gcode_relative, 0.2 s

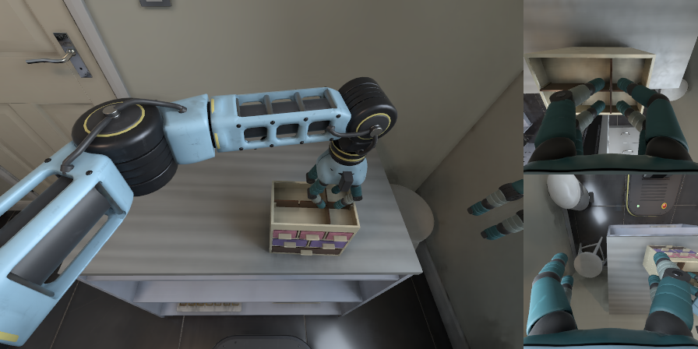R 285 -380 319, 0 0 -100, 0 100 0, 112, tips 19 -66 131, 19 66 131, -19 66 131, -19 -66 131. L 404 -143 193, 0 0 -100, -5 -100 0, 16, tips 19 16 131, 19 -16 131, -19 -16 131, -19 16 131. Base. Head 0 53. Camera 127 -3 633, 60 0 -80, 0 -100 0

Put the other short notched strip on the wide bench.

T2 G91 G1 X0.0 Y-0.2 Z-4.8
